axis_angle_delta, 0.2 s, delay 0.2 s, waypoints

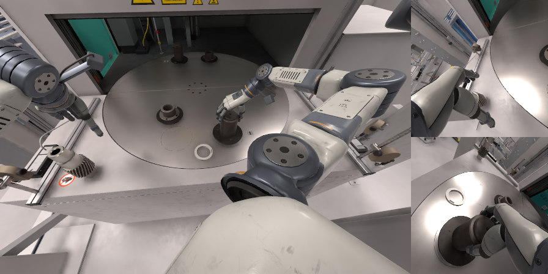R 283 -466 106, 1 0 -100, 71 70 1, 70, tips 17 6 125, 22 90 125, 4 91 125, -13 85 121, -28 87 109. L 529 -53 256, 0 0 -100, -100 0 0, 96, tips 15 12 123, 21 -106 124, 4 -106 125, -13 -107 122, -28 -104 102. Camera 88 -58 552, 39 -46 -80, -77 -64 0

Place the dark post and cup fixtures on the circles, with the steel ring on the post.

right position: -0.1 0.1 0.4; rotation: -0.27 0.15 -0.95 0.8; gripper: 5.5; thumb: 0.1 4.8 -1.2; index: -0.2 -2.6 -0.3; middle: 0.0 -1.6 -0.2; ring: 0.1 -0.6 0.0
left position: 0.0 0.1 0.0; rotation: -0.92 -0.38 0.03 0.1
